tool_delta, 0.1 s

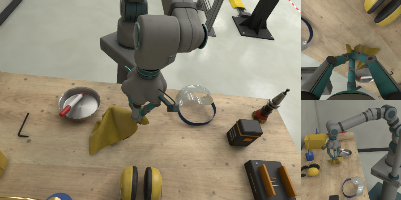R 42 515 356, -1 100 1, -98 -1 -21, 2, tips 0 -9 180, 11 4 180, -8 9 179. Camera 654, 12 78 62, 99 -15 0

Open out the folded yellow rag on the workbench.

R513471525500501503522t500526483i466483473m528480476
